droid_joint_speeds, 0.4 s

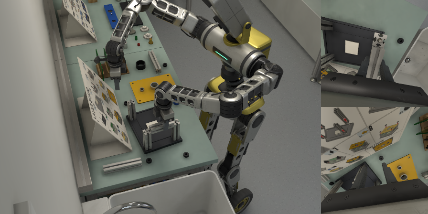R joints -54 134 42 91 -64 70 66, 480 -300 172, 0 0 -100, -57 -82 0, 44. L joints 101 14 -106 89 -79 77 -122, 444 13 134, 0 0 -100, 26 97 0, 30. Torso joints 479. Base. Camera 1186 955 1475, -42 -55 -72, -79 61 0

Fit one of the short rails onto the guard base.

[0.00, 0.00, 0.00, 0.00, 0.00, 0.00, 0.00, 0.60, -0.25, -0.08, -0.21, -0.09, -0.21, -0.28, 0.02, 1.00, 0.000, 0.000, 0.000, 0.000]
